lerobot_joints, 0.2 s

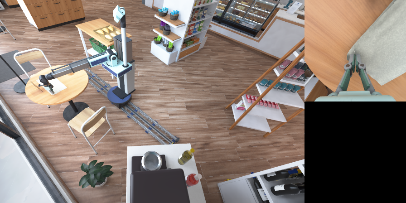R joints 15 85 185 187 0 -84 29, 850 -218 21, 0 0 -100, -69 -72 0, 2. Torso joints 586. Base. Camera 1005 1376 1411, -53 -33 -78, -64 76 11
{"j1.pos": 15.2, "j2.pos": 84.7, "j3.pos": 184.9, "j4.pos": 186.6, "j5.pos": 0.1, "j6.pos": -84.5, "j7.pos": 28.8, "grip.pos": 2, "t1.pos": 585.9, "forward.pos": 0.0, "left.pos": 0.0, "turn_left.pos": 0.0}

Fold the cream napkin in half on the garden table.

{"j1.pos": 15.1, "j2.pos": 84.6, "j3.pos": 185.5, "j4.pos": 187.2, "j5.pos": 0.1, "j6.pos": -84.4, "j7.pos": 28.9, "grip.pos": 14, "t1.pos": 585.8, "forward.pos": 0.0, "left.pos": 0.0, "turn_left.pos": 0.0}
